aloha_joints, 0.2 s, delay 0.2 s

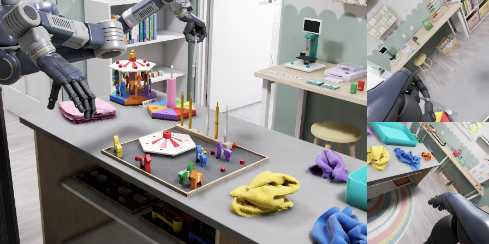R joints 4 106 62 108 -76 -112 -87, 296 -473 386, 1 0 -100, 94 -34 1, 96, tips 15 -12 123, 21 106 124, 4 106 125, -13 107 122, -28 104 102. L joints 48 85 -51 68 41 -94 36, 590 428 358, 2 3 -100, -83 -55 -3, 0, tips 18 -35 106, 19 -54 108, 7 -45 65, -10 -41 58, -21 -41 53. Torso joints 578. Base. Camera 599 -1691 816, -2 94 -35, 100 3 2
[0.830, 1.486, -0.896, 1.179, 0.718, -1.646, 0.627, 0.00, 0.018, -0.035, 0.106, 0.019, -0.054, 0.108, 0.007, -0.045, 0.065, -0.010, -0.041, 0.058, -0.021, -0.041, 0.053, 0.073, 1.850, 1.087, 1.892, -1.334, -1.956, -1.513, 1.00, 0.015, -0.012, 0.123, 0.021, 0.106, 0.124, 0.004, 0.106, 0.125, -0.013, 0.107, 0.122, -0.028, 0.104, 0.102, 0.578, 0.000, 0.000, 0.000]

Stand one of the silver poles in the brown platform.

[0.973, 1.494, -0.787, 1.008, 0.837, -1.482, 0.200, 0.00, 0.018, -0.038, 0.105, 0.020, -0.051, 0.106, 0.007, -0.045, 0.065, -0.010, -0.041, 0.058, -0.021, -0.040, 0.052, 0.072, 1.849, 1.088, 1.893, -1.333, -1.954, -1.513, 1.00, 0.015, -0.012, 0.123, 0.021, 0.106, 0.124, 0.004, 0.106, 0.125, -0.013, 0.107, 0.122, -0.028, 0.104, 0.102, 0.578, 0.000, 0.000, 0.000]
